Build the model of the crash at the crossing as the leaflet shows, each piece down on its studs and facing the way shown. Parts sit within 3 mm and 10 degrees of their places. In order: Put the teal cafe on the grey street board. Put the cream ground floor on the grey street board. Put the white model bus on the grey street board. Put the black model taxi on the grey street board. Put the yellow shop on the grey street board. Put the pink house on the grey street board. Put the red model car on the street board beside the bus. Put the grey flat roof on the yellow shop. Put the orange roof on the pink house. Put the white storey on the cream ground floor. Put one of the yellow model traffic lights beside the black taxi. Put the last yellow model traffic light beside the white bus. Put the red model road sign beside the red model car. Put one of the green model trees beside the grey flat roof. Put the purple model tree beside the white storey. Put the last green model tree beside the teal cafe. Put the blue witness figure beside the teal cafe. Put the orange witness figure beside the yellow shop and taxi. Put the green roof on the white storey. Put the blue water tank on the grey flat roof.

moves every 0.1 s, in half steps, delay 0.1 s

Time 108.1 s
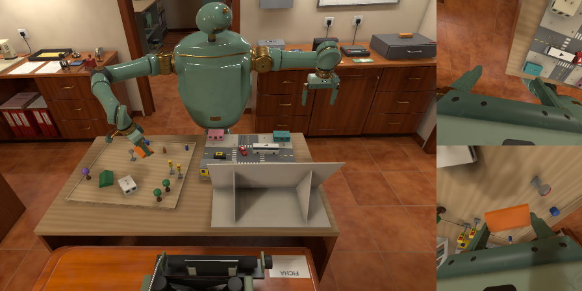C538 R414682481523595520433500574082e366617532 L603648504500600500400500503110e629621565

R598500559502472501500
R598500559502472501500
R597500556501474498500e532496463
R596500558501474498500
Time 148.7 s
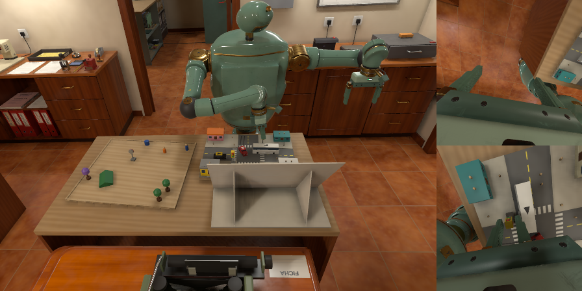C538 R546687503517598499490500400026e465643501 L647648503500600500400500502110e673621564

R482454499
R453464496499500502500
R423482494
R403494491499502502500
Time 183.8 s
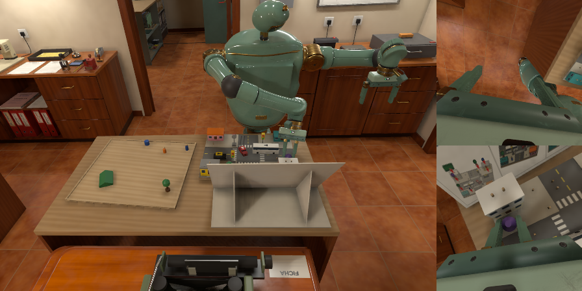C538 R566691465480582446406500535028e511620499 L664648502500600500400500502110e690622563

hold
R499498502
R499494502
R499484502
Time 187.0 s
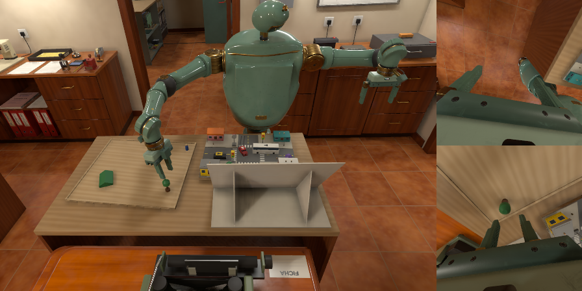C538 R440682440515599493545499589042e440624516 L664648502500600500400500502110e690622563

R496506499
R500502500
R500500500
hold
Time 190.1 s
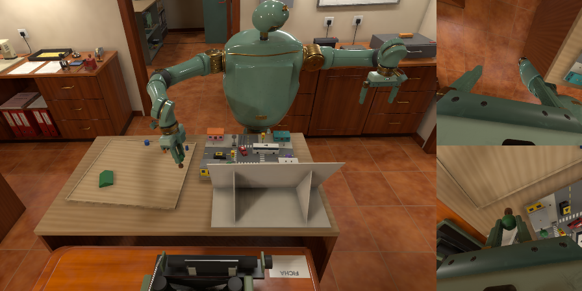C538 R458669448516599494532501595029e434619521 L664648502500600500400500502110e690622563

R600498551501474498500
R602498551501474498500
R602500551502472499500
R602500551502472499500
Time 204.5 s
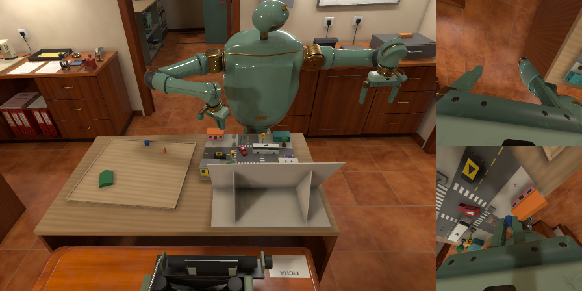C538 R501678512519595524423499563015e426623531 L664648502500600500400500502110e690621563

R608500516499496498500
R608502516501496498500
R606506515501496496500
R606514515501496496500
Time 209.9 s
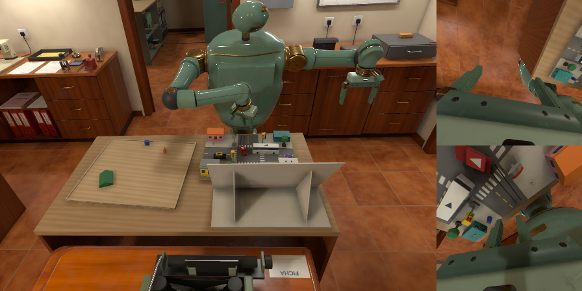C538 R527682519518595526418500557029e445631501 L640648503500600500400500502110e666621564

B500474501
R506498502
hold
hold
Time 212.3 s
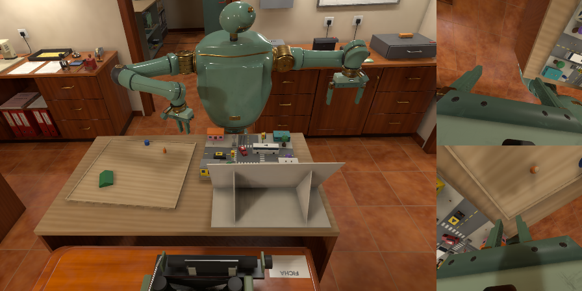C538 R451680507506600508413501550029e386618539 L629648504500600500400500502110e655621565

R404524479490496506500
R416536482492498506500
R441542489495498505500
R469540494
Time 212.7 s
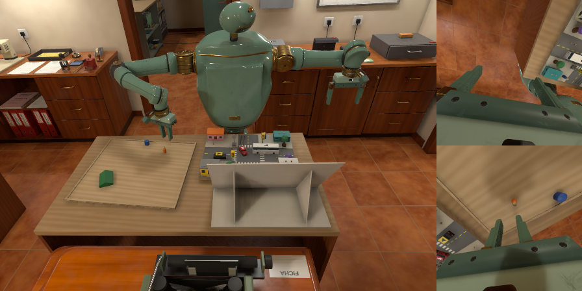C538 R431685503502600502412501548029e381620553 L629648504500600500400500502110e655621565

R488526497
hold
hold
hold
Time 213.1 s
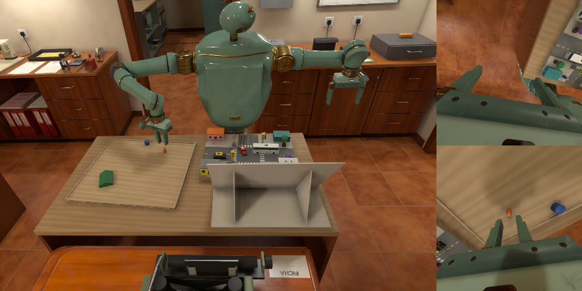C538 R427690502501600501412500547029e380621555 L629648504500600500400500502110e655621565

hold
R500500500
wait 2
R499506502
R499516502
R500530500
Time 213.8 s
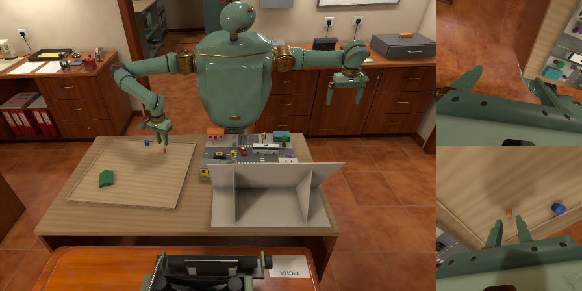C538 R427691502501600501412500547029e380621555 L629648504500600500400500502110e655621565

R500540500
R500540500
R502534501
R502524501
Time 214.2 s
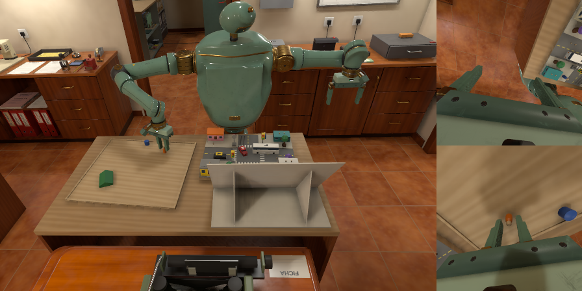C538 R427700502500600501412500547029e381623553 L629648504500600500400500502110e655621565

R500516500
hold
hold
hold
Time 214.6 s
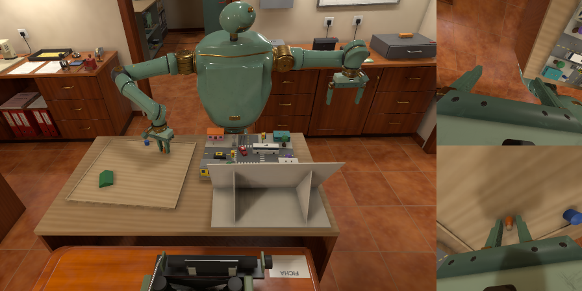C538 R427703502500600501412500547029e381624552 L629648504500600500400500502110e655621565

R499498502500500500472
hold
hold
R500500500
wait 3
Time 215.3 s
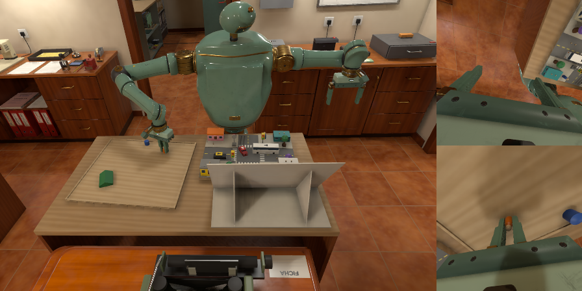C538 R427703502500600501412500547015e381624552 L629648504500600500400500502110e655621565

R502486501
R509472496
R535464484499498502500
R563464471499496502500
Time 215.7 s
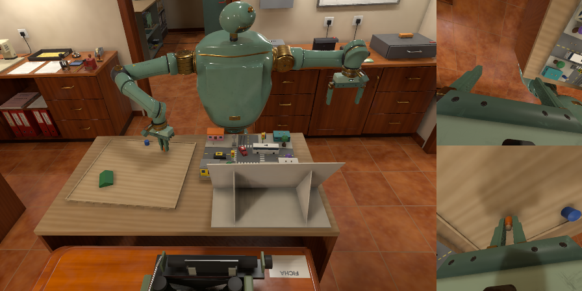C538 R429699502500600500412500547015e381624552 L629648504500600500400500502110e655621565

R584474462500494500500
R594484456501492498500e547492407
R598490455499492498500
R599494453498494499500
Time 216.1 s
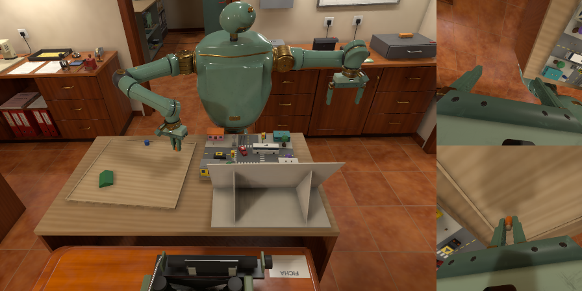C538 R447694493500600500409500543015e388622536 L629648504500600500400500502110e655621565

R600498456500494500500
R600500456501492498500
R596500455499492498500
R592500458499494498500
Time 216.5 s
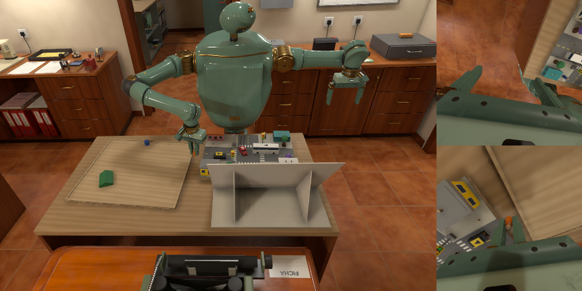C538 R468694483500600501407499538015e404623517 L629648504500600500400500502110e655621565

R575502466498496499500
R552506476498496499500
R526506488
R507504496
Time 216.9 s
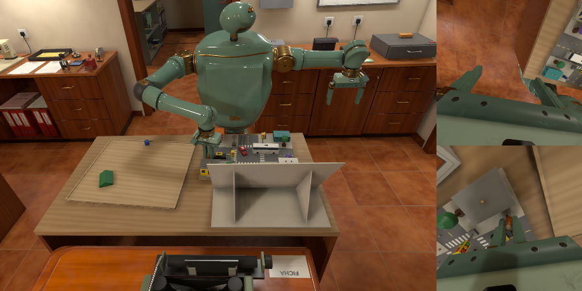C538 R482694476500600500406499535015e418624507 L629648504500600500400500502110e655621565

hold
hold
hold
hold
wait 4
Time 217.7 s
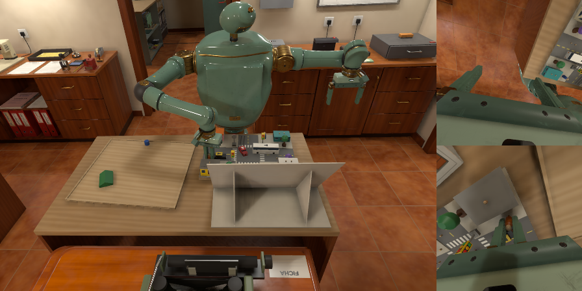C538 R482695475500600500406500535015e419625506 L629648504500600500400500502110e655622565

R498500501
hold
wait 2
R499506502
R499512502
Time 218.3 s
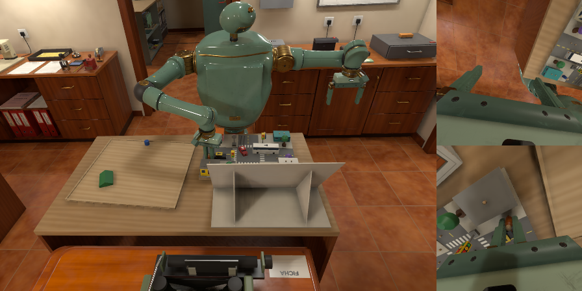C538 R482695476500600500406500535015e419625506 L629648504500600500400500502110e655622565

R499514502
R500510500
R500508500
R500508500
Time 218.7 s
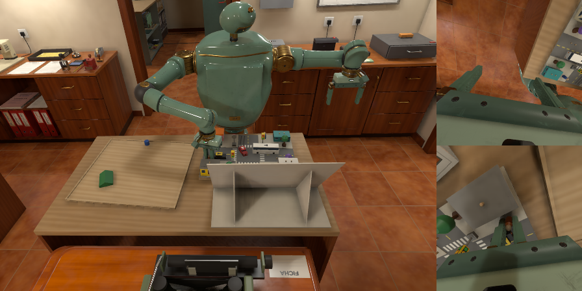C538 R482698476500600500406500535015e419626506 L629648504500600500400500502110e655622565

R499510502
R499514502
hold
hold
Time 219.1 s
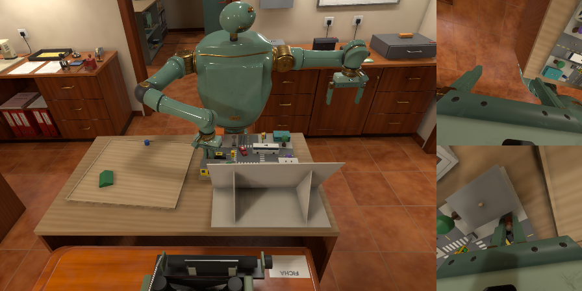C538 R482698476500600499406500535015e419626506 L629648504500600500400500502110e655621565

hold
hold
R502510501
R500506500
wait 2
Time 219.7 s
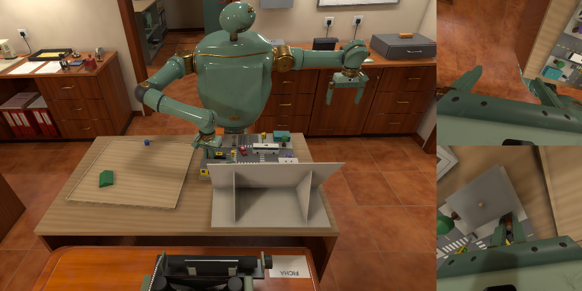C538 R482698476500600500406500535015e419626506 L629648504500600500400500502110e655622565

R498506501
R498504501
R499504504
R499506504
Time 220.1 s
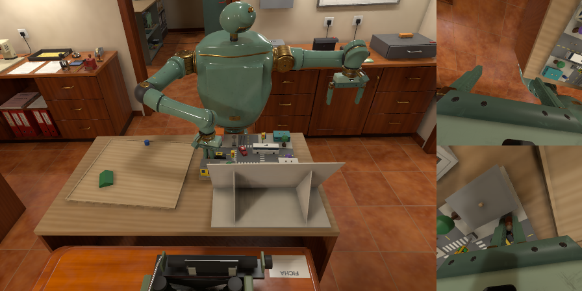C538 R482698476500600500406500535015e419626507 L629648504500600500400500502110e655622565

hold
R501506504
R503506505
R503506503
hold
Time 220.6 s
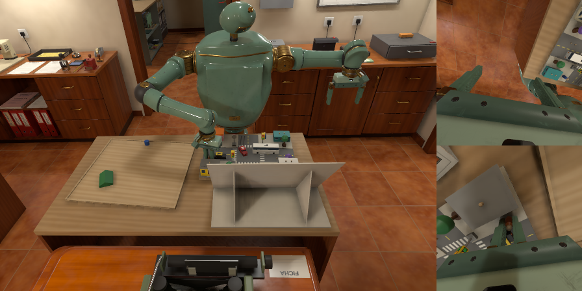C538 R482698476500600499406500535015e419626506 L629648504500600500400500502110e655622565

R502506501
R502506499
R501504496
R499506496
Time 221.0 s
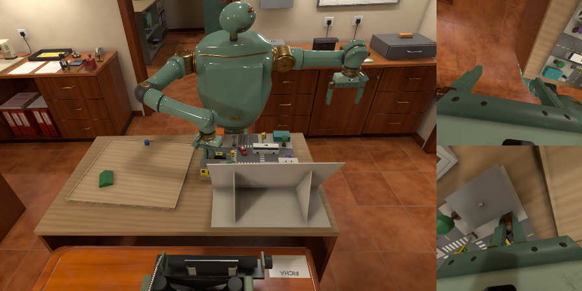C538 R482698476500600500406500535015e420626506 L629648504500600500400500502110e655622565

R498504499
R499502502
R499502502
R499504502
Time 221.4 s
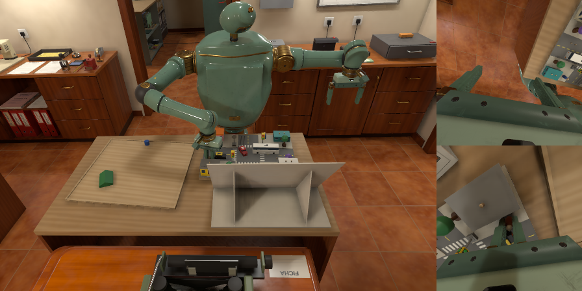C538 R482699475500600500406500535015e420627506 L629648504500600500400500502110e655622565

R499504502501502498500
R499504502
R499506502
R499508502
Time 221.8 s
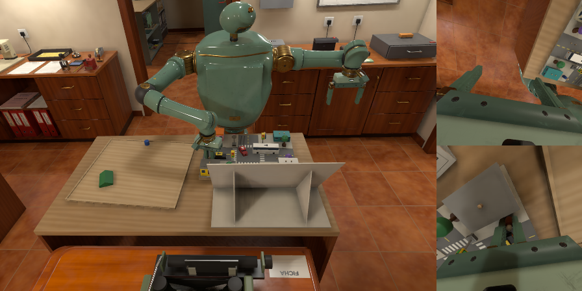C538 R483700476501600500407501535015e419628506 L629648504500600500400500502110e655622565

hold
R499510502
R499508502502500499500
hold
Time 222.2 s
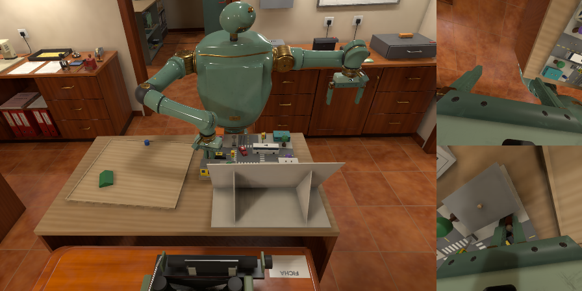C538 R483700476501600500407501535015e419628506 L629648504500600500400500502110e655622565

R499506502
hold
R500500500500500500500
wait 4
R500500500500500500515
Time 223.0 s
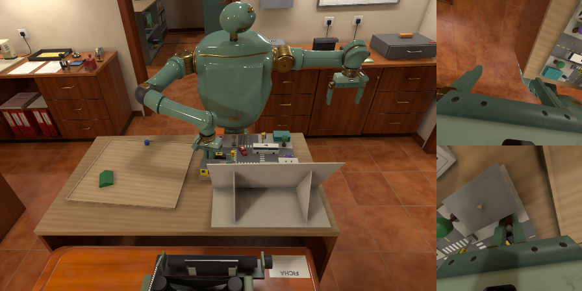C538 R483700475501600500407501536015e419628506 L629648504500600500400500502110e655622565

R500500500500500500514
hold
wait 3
R499498502
R499486502
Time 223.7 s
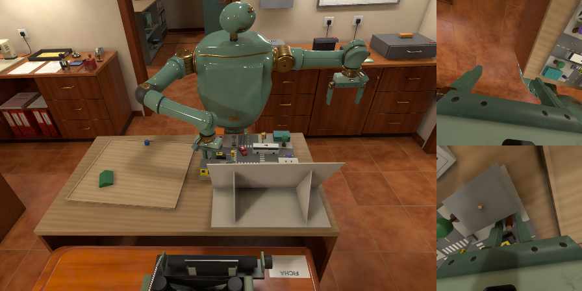C538 R483700475501600500407501536029e419628506 L629648504500600500400500502110e655622565

R498472501499500502500
R498446501
R496420501
R482422497500504500500
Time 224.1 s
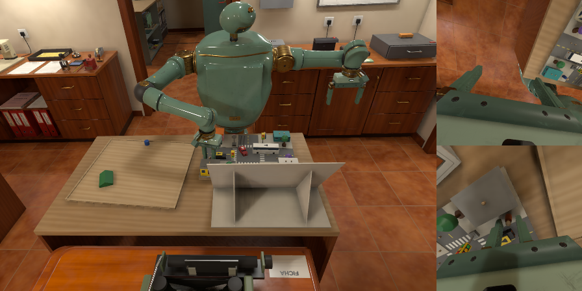C538 R482694475500600500407500536029e419624506 L629648504500600500400500502110e655622565

R460442494499510502500
R431468488499516502500
R405488484498522501540
R393498483495524503540
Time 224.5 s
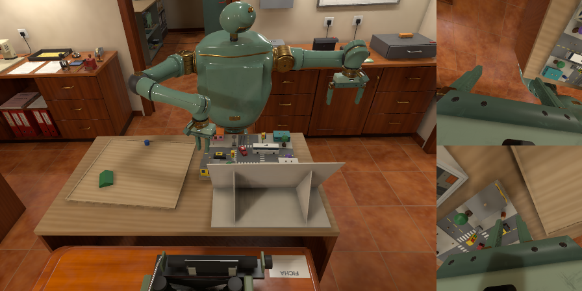C538 R474681474500600499409500542029e412616510 L629648504500600500400500502110e655622565

R391500484495526503540
R389498482495526503526
R389498482497526505500
R387500481497526505500
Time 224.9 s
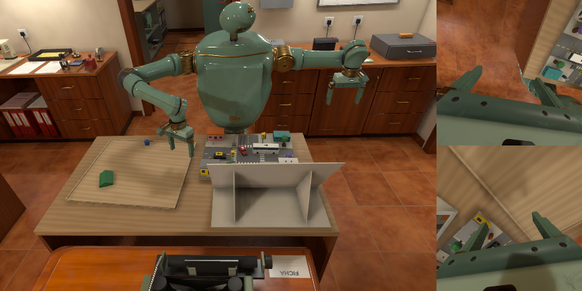C538 R451681471498600496419501558095e399616521 L629648504500600500400500502110e655622565

R389500482497526505500
R389500482495526505500
R389498482495526505500
R389498482497524505500
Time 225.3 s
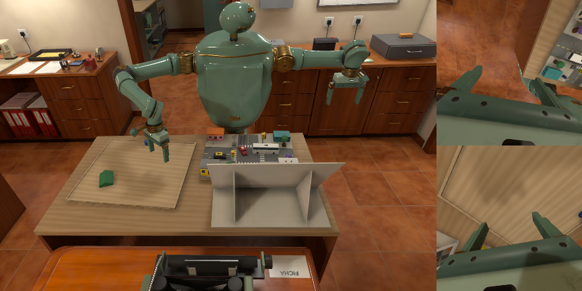C538 R427681467494600494431500573095e392616530 L629648504500600500400500502110e655622565

R389498482497524505500
R389500482497526505500
R389500483497526505500
R389504483497526505500
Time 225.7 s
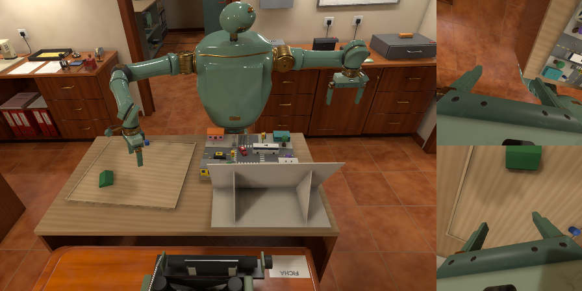C538 R403681463490599493446500584095e389617535 L629648504500600500400500502110e655622565

R391510482498526506500
R395522483498524506500
R405538484498522506500
R433546489497516503500
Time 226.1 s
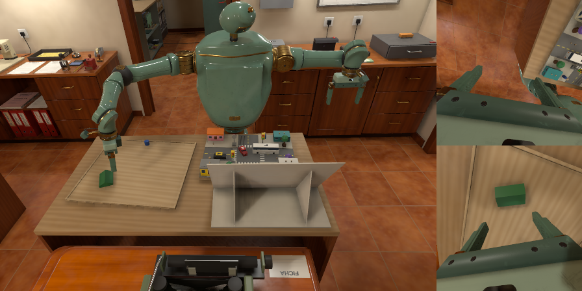C538 R379683460486599495463500593095e389618534 L629648504500600500400500502110e655622565

R465546493498508501500
R486532496
R499514498499500502500
hold
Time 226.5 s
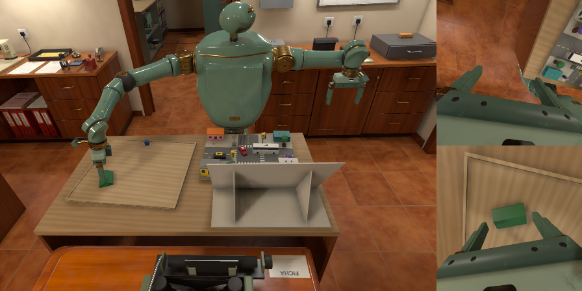C538 R369692459484599495470500595095e392623531 L629648504500600500400500502110e655622565

hold
R499500502
hold
hold
hold
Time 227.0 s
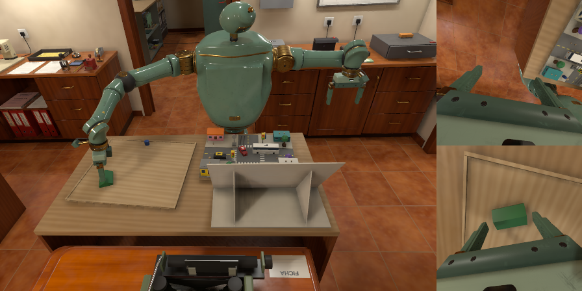C538 R369693458484599495470500595095e392623531 L629648504500600500400500502110e655622565

hold
hold
R502498501
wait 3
R500510500
R500522500
